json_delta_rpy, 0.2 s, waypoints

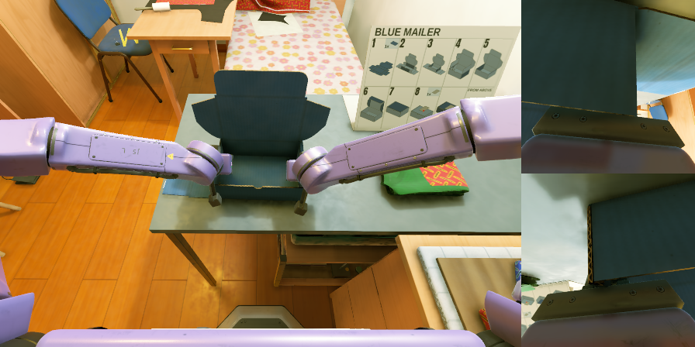R 508 -111 27, 58 -2 -82, 4 100 0, 13. L 537 118 26, 61 -2 -79, 4 100 0, 7. Base. Head 0 55. Camera 117 1 571, 58 0 -82, 0 -100 0

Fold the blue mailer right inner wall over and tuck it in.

{"right": {"position": {"x": 2.0, "y": -0.9, "z": -14.2}, "rotation": {"roll": -0.5, "pitch": -0.5, "yaw": 0.0}, "grip": 0.29}, "left": {"position": {"x": 1.1, "y": -0.1, "z": -7.5}, "rotation": {"roll": 0.1, "pitch": -0.2, "yaw": -0.2}, "grip": 0.00}}
